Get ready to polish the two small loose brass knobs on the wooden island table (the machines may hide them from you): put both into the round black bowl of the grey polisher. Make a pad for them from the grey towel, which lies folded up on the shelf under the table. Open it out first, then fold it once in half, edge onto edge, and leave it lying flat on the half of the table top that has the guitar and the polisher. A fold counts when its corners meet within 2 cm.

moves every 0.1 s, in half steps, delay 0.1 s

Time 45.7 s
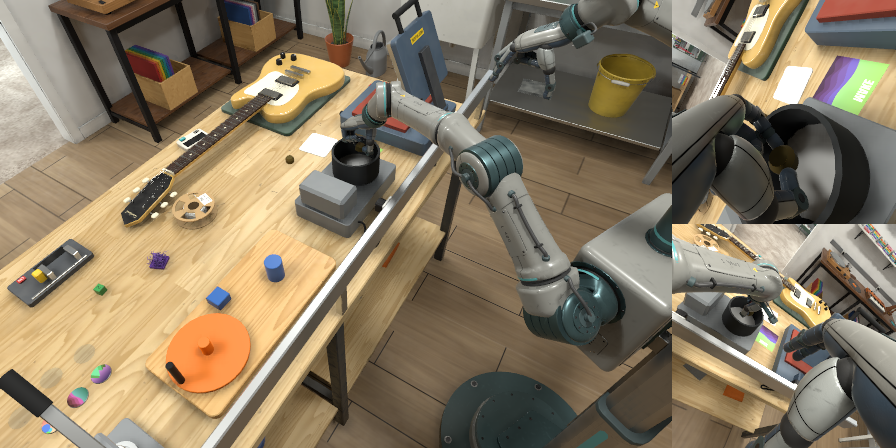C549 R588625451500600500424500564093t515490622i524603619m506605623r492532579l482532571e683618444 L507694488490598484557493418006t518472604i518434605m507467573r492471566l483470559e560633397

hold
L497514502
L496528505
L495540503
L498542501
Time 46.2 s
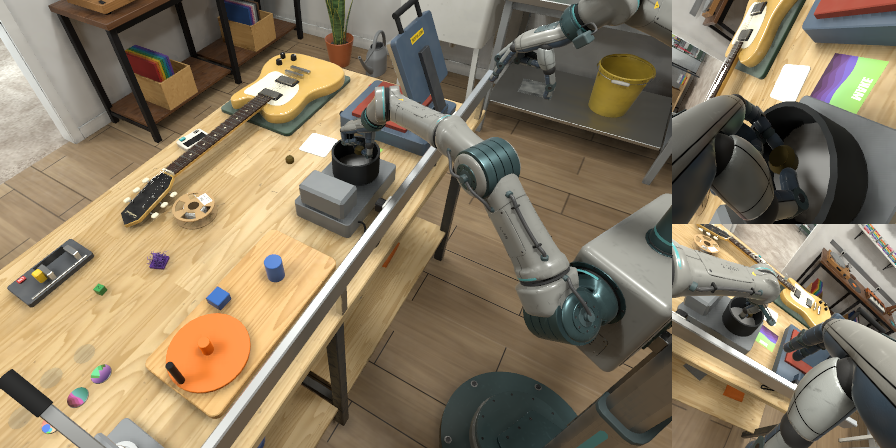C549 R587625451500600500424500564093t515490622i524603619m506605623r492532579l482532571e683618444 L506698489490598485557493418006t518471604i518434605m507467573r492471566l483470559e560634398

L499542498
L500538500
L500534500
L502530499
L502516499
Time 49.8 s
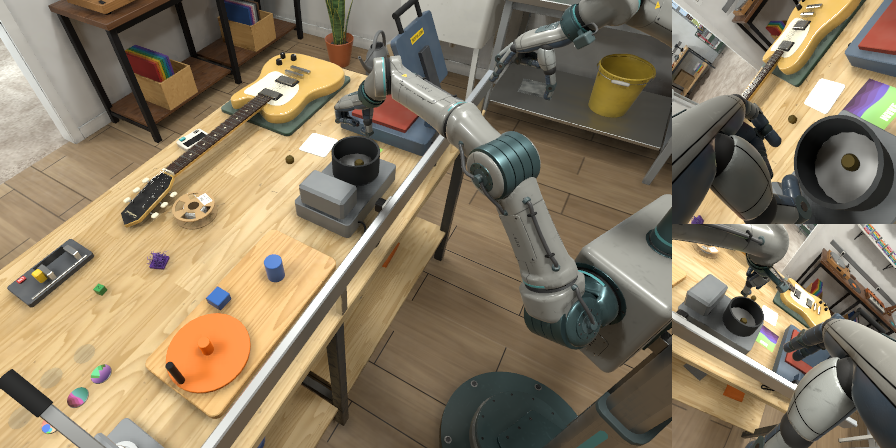C549 R587625451500600500424500564093t515490622i524603619m506605623r492532579l482532571e683618444 L504671481495600496565500424017t517478604i517427606m507464587r491469578l482468570e561622386

hold
hold
hold
L500500500
hold
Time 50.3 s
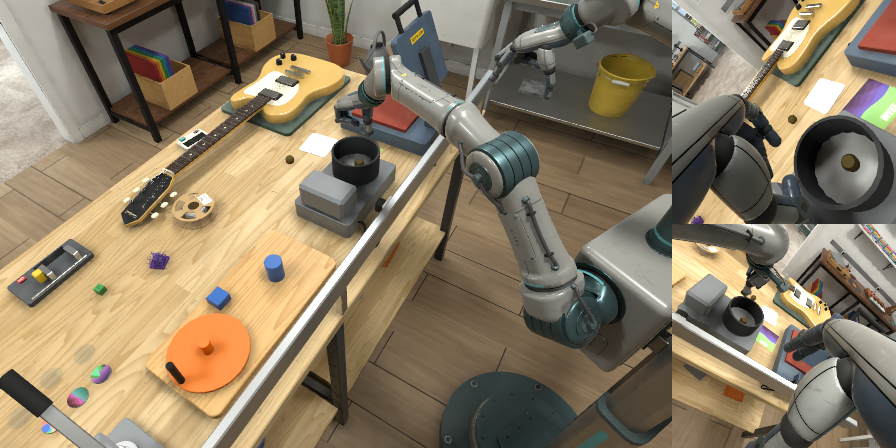C549 R587625451500600500424500564093t515490622i524603619m506605623r492532579l482532571e683618444 L504671481495600495565499424017t517478604i517427606m507464587r491469578l482468570e561622386

hold
hold
Lt504498501i500497501m500499501
Lt525485503i498481506m499493514r500498504l500499502
Lt544466497i502459503m496452536r497477530l497493514
Lt545449483i505447493m497414527r492429537l488464531
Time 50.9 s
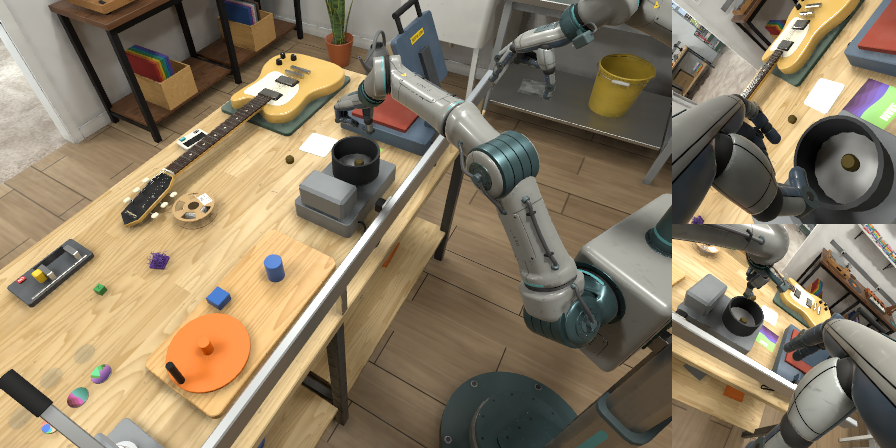C549 R587625451500600500424500564093t515490622i524603619m506605623r492532579l482532571e683618444 L504671481495600495565499424017t533470608i516416610m506460596r491467582l481467572e561622386

Lt523442471i507454482m499405498r493407516l479428519
Lt499450469i509473483m502437481r495417485l482423494
Lt487469481i506490491
Lt490487493i504496496m501490491
Lt491495499m500492492r500494494l500495495
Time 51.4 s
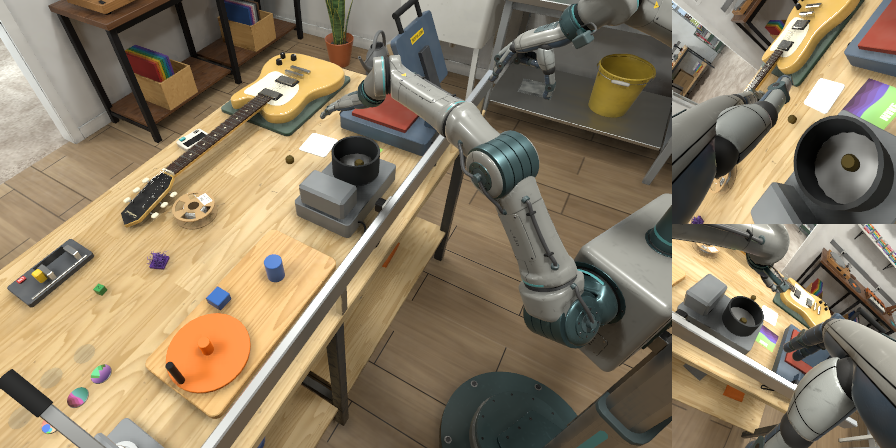C549 R587625451500600500424500564093t515490622i524603619m506605623r492532579l482532571e683618444 L504671481495600495565499424025t562399574i526361594m504357604r483362597l460383584e561622386

L485510502503498498500t495498501
L458526507509496495500l500499499
L434542509514494492500
L423550506514492492500m500499499r500499499
L420554501515490494500t501500500r500500499
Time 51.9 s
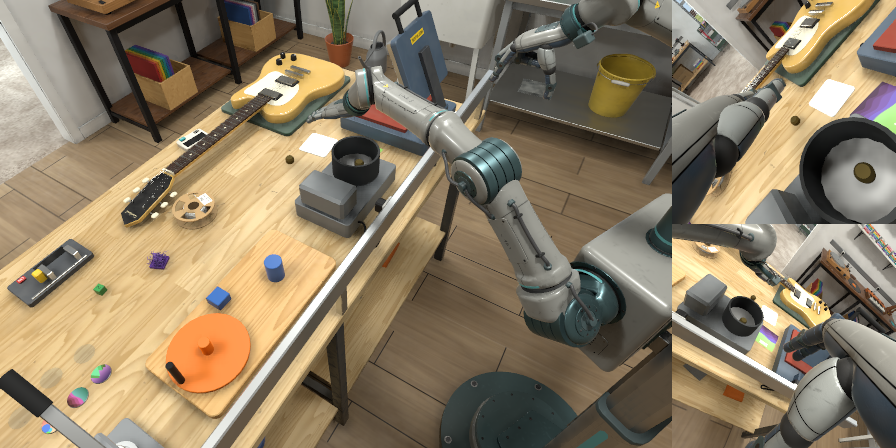C549 R587625451500600500424500564093t515490622i524603619m506605623r492532579l482532571e683618444 L494677482500600502568502427026t556396575i527360592m504350597r483359593l460380581e555627387

L419554495516488496500m500499499
L418554489515488498500t499500500
L417556483513488499500
L413560476512486500500
L414558470510486501500r500500501
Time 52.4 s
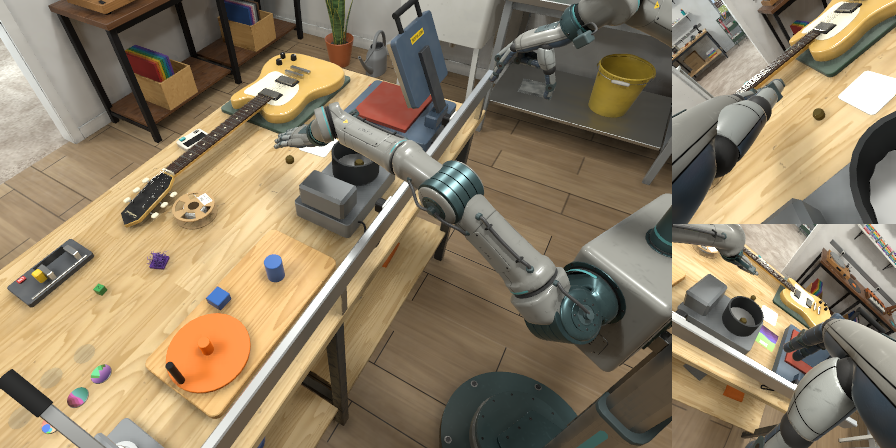C549 R588625451500600500424500564093t515490622i524603619m506605623r492532579l482532571e683618444 L472693480503599515575508435027t555396575i527360592m504349596r483359592l460380581e543640388

L416556465511486503500
L420556460509484504500
L422554455507484505500
L423552449507486508500r500499499
L424554446505486509500
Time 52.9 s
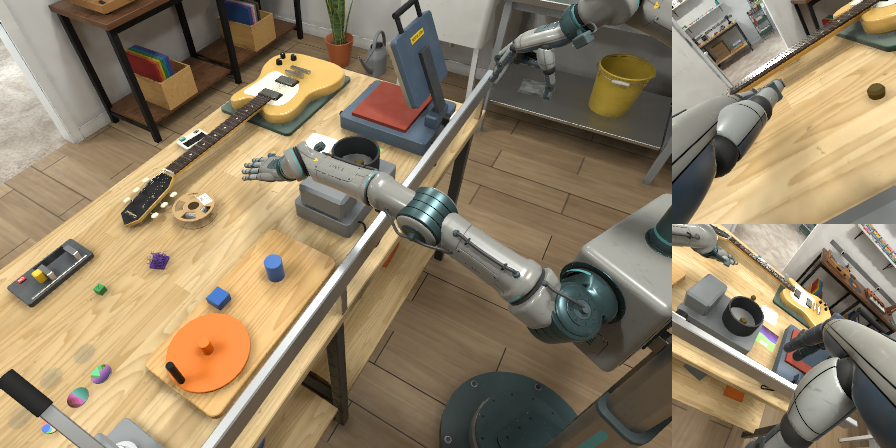C549 R587625451500600500424500564093t515490622i524603619m506605623r492532579l482532571e683618444 L449708469497597523583515447027t555396575i527360592m504349596r483359593l460380581e533653386

L427554444503486510500
L431552447504488511500
L441548453503490514500
L451546461502492515500
L461538471499494514500
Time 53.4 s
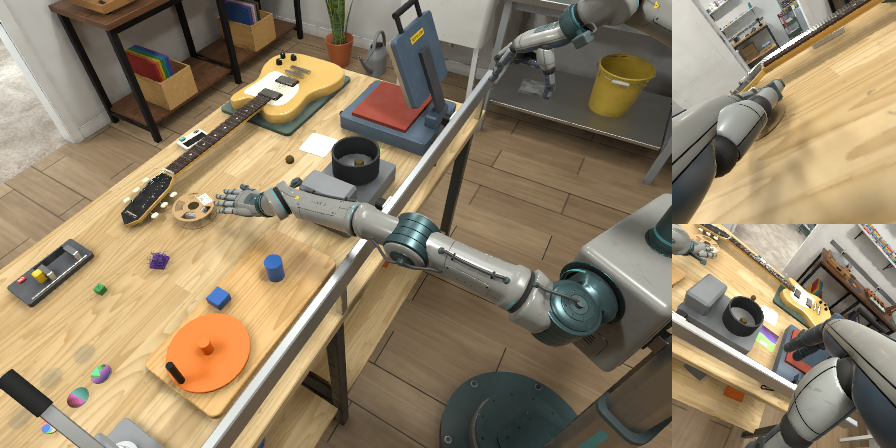C549 R587625451500600500424500564093t515490622i524603619m506605623r492532579l482532571e683618444 L430722455485596525587525457027t555396575i527360592m504349596r482358592l460380581e527666382

L472532479498496513500
L481524487499498510500
L490516494499500507500
L495506498
hold
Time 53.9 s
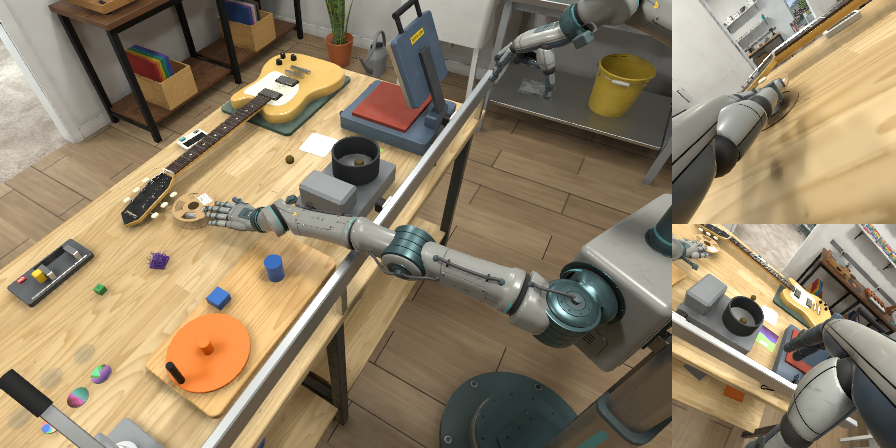C549 R587625451500600500424500564093t515490622i524603619m506605623r492532579l482532571e683618444 L424729451475594524585533458027t555396575i527360592m504349596r482358592l460380581e526675382

hold
hold
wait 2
L499502503
hold
hold
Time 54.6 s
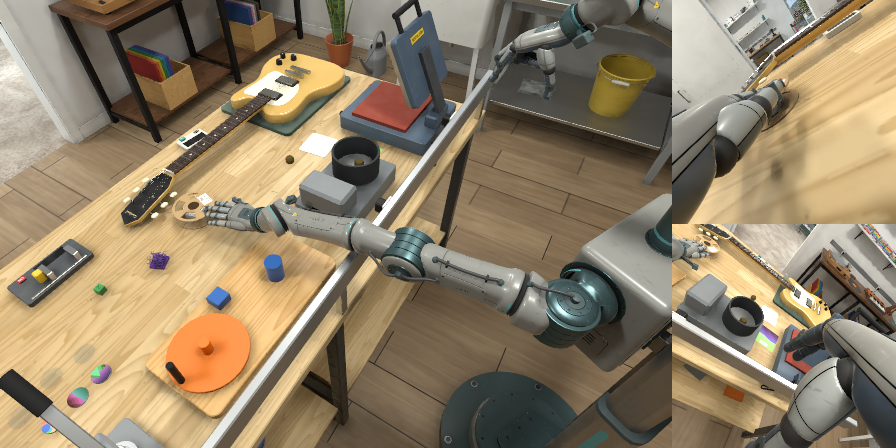C549 R587625451500600500424500564093t515490622i524603619m506605623r492532579l482532571e683618444 L424729452475594524585533459027t555396575i527360592m504349596r482358592l460380581e527677382

hold
hold
L504470500503500501500
L509440500504500503500
L512426498504502503500
L515428498504504503500
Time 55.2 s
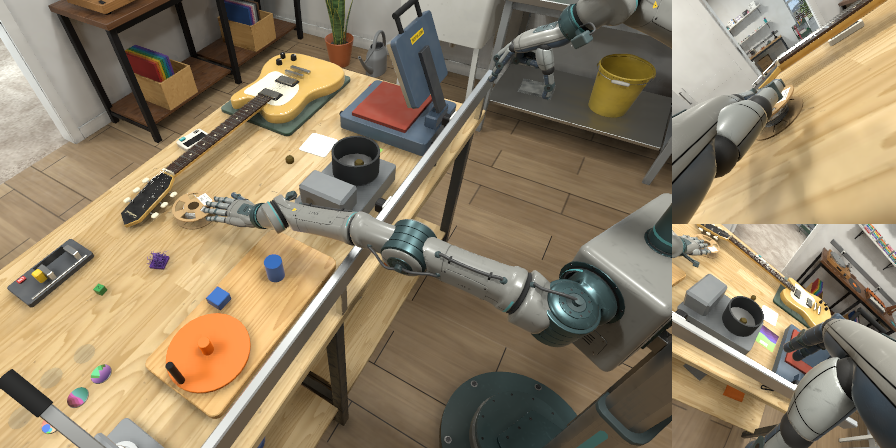C549 R587625451500600500424500564093t515490622i524603619m506605623r492532579l482532571e683618444 L424723452474593526584534459027t555396575i527360592m504349596r482358592l460380581e526667381

L519426501502506503500
L528420505501508502500
L542416509503510501500
L549410509503514501500
L552408510503516501500
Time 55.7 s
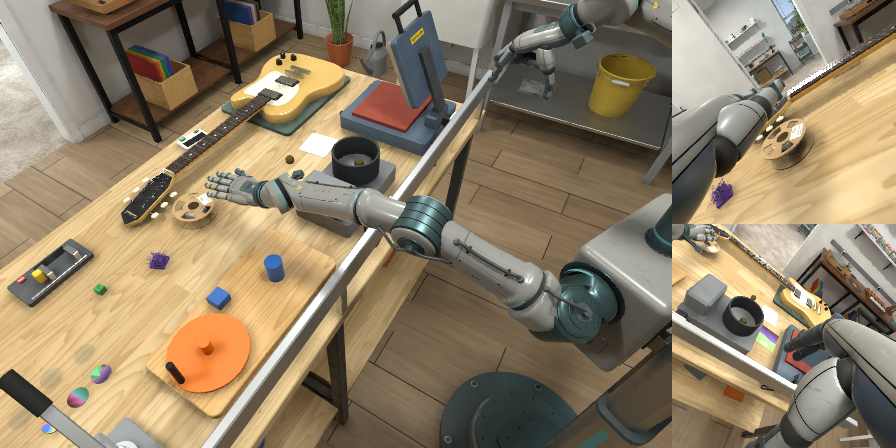C549 R587625451500600500424500564093t515490622i524603619m506605623r492532579l482532571e683618444 L431701453474592530581538455027t555396575i527360592m504349596r482358592l460380581e530646376

L554408511503516501500
L553408512503516501500
L552410510501516502500
L552410510501516502500
L553406512504516503500
